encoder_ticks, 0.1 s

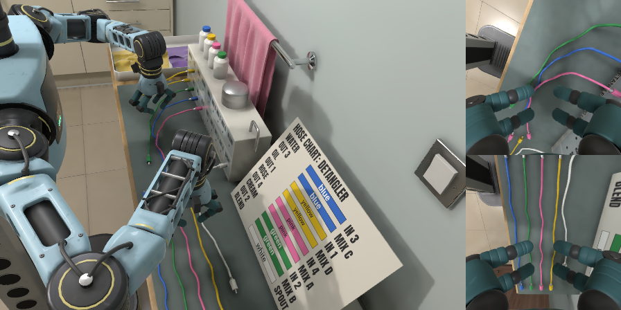R joints 77 76 -79 131 86 -90 55, 362 -261 907, 0 0 -100, 100 0 0, 24, tips 19 -20 109, 19 20 109, -19 20 109, -19 -20 109. L joints 54 53 -59 129 74 -105 -85, 363 175 893, 0 2 -100, 90 44 1, 23, tips 19 20 109, 19 -19 110, -19 -20 109, -19 20 109. Torso joints 657. Base. Camera 224 -723 1590, 31 65 -69, 93 -34 10
2919,2909,1145,3542,3024,1019,2678,24,19,-20,109,19,20,109,-19,20,109,-19,-20,109,2668,2647,1374,3520,2890,857,1080,23,19,20,109,19,-19,110,-19,-20,109,-19,20,109,657,0,0,2048

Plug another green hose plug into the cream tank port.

2919,2909,1145,3542,3024,1020,2678,24,19,-20,109,19,21,109,-19,21,109,-19,-21,109,2664,2603,1334,3530,2857,861,1023,22,19,20,109,19,-19,110,-19,-20,109,-19,20,109,657,0,0,2048
